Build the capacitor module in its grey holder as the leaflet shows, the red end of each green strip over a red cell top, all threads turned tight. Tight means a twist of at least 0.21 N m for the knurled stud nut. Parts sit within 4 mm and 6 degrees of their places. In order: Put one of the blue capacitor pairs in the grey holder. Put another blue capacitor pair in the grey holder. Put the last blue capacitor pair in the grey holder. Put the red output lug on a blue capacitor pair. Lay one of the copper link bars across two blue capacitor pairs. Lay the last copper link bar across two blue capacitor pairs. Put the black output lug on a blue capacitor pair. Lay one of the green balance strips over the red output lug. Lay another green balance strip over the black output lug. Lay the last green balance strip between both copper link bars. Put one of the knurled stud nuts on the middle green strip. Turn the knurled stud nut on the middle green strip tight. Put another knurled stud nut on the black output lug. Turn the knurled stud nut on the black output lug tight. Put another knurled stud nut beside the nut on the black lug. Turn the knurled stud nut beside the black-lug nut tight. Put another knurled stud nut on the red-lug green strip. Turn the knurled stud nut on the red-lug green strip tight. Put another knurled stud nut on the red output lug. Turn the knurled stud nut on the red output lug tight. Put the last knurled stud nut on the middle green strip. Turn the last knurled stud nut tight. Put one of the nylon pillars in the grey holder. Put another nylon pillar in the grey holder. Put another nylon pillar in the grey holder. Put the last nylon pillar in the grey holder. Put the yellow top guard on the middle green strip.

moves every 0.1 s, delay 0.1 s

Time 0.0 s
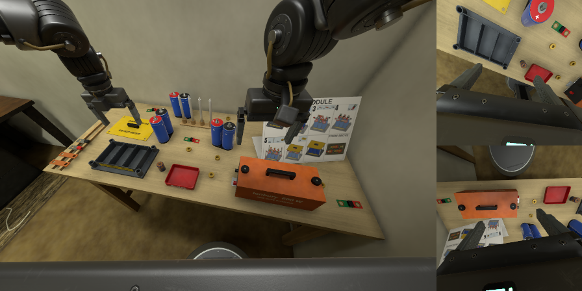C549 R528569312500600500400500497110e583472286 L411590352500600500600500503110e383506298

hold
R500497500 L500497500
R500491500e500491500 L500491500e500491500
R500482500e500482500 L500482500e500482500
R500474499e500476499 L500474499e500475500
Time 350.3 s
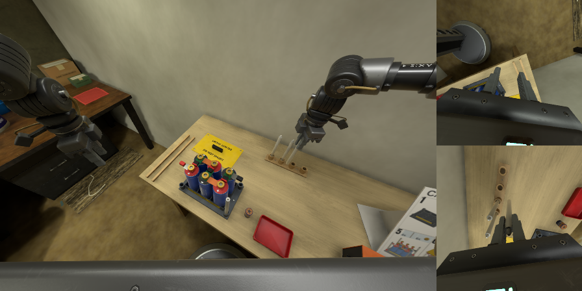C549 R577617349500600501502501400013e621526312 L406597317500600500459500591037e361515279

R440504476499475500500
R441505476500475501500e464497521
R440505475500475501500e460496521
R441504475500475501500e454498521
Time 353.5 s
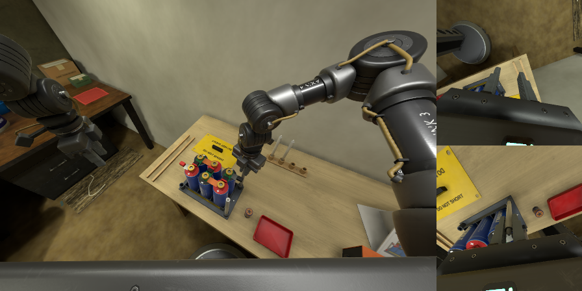C549 R526630326500600500571500430013e579532331 L406598317500600500459500591037e361515279

R501506501
R501506501
R501505500
hold
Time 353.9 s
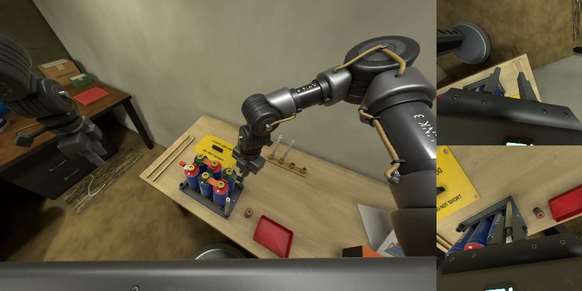C549 R526633326500600500571500430013e579534331 L406598317500600500459500591037e361515279

R500501500
hold
hold
R501501500500500500511
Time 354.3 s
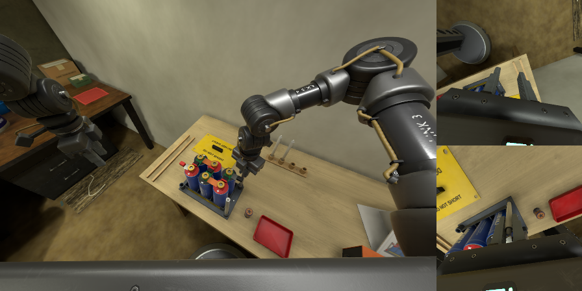C549 R526633326500600500571500430013e579534331 L406598317500600500459500591037e361515279

hold
hold
hold
hold
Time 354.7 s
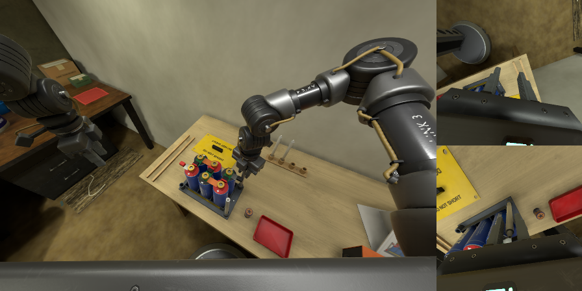C549 R526633326500600500571500430024e579535331 L406598317500600500459500591037e361515279

hold
R499491500
R500476500
R507463504500497500500
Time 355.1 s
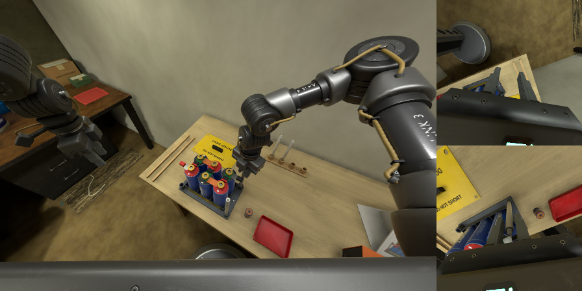C549 R526629326500600500571500430024e579531330 L406598317500600500459500591037e361515279

R519458511500491500500e524464485
R533464521500483501500
R548481529500476500500
R557495535500472500500
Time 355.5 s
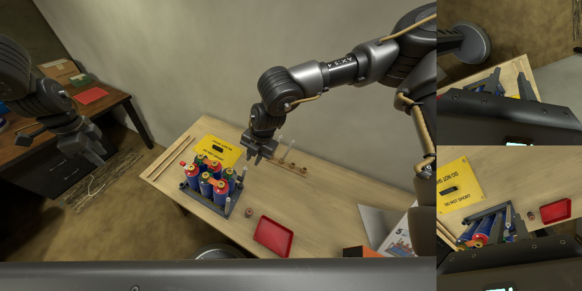C549 R538615334500600500584500446024e593521325 L406597317500600500459500591037e362515279

R560501536500470500500
R559501537500469500500e536500484
R559500536500469500500e528498485
R559501536501469500500
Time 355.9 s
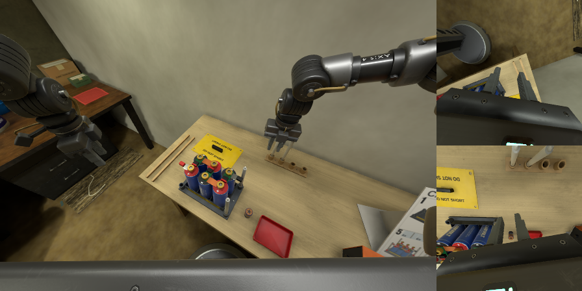C549 R561616349499600499599501485024e608521318 L406597317500600500459500591037e361515279

R558503536501470499500
R551506532501473499500e515513496
R539508525500479499500
R525508515500486500500
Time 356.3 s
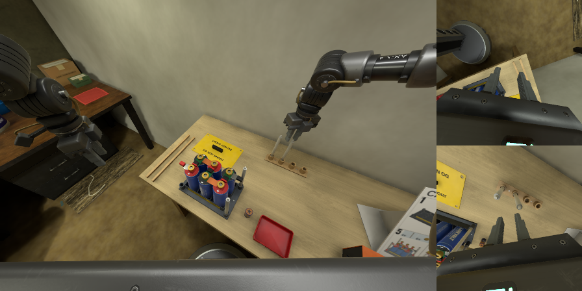C549 R581618362500600500598501521024e614525316 L406598317500600500459500591037e361515279

R511505507
hold
hold
hold
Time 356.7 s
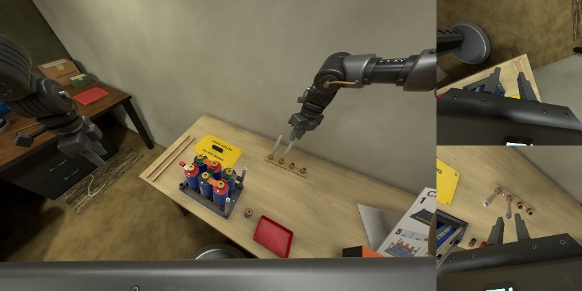C549 R584619364500600500596501527024e615526316 L406598317500600500459500591037e361515279

hold
hold
R499512499500500500503
R498524498e501518505
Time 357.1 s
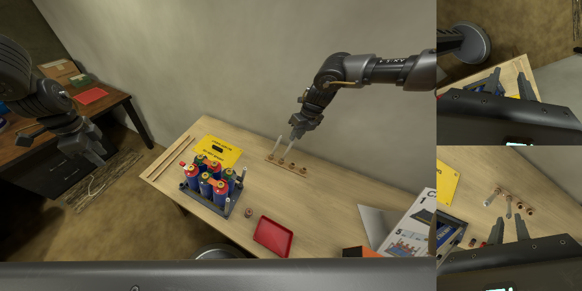C549 R584621364500600500596500527024e615527316 L406598317500600500459500591037e361515279

R499532498500500499500e502526506
R500530500e502525505
R501523500
R500513500
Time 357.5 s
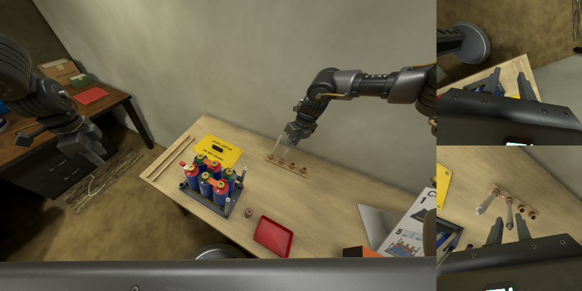C549 R584632363501600500596500527027e615536318 L406597317500600500459500591037e361515278

R500505500
hold
hold
hold
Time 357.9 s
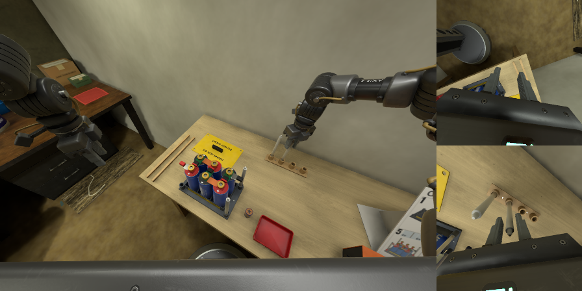C549 R584634364501600500596499527027e615537319 L406597317500600500459500591037e361515279

R500500500500500500473
hold
hold
hold
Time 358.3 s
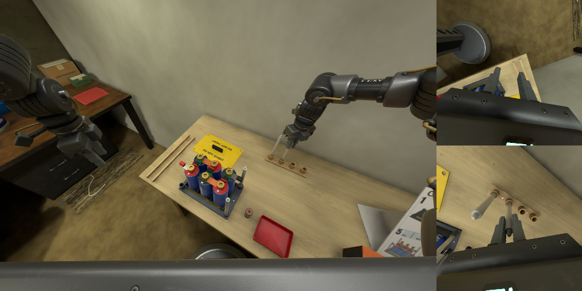C549 R584634364501600500596499527013e615537319 L406597317500600500459500591037e361515279

R500498500
R500485500
R496470498500498500500
R478461493500489500500
R458462487500479500500
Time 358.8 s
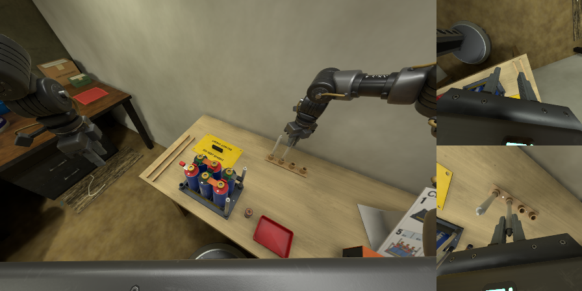C549 R583626363501600500596499529013e614531317 L406597317500600500459500591037e361515278

R444465483500473500500
R440470481500471500500e471473507
R440472481499470500500e466474508
R440473481499469501500e463475507
